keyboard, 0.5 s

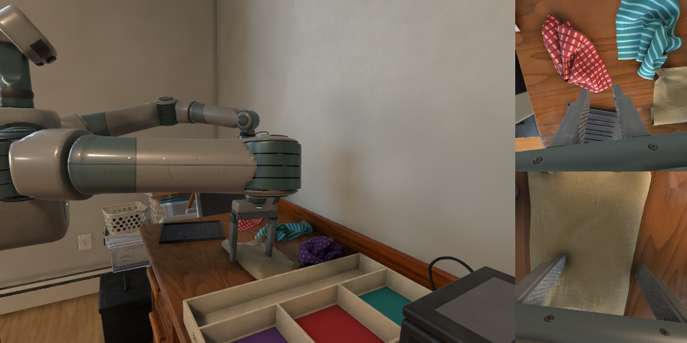R -11 405 827, -6 100 -3, -89 -7 -45, 108. L -35 271 1090, 0 100 0, 52 0 -85, 36. Base. Camera 423, 0 18 98, 100 -2 0

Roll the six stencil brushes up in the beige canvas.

R> r14 q1
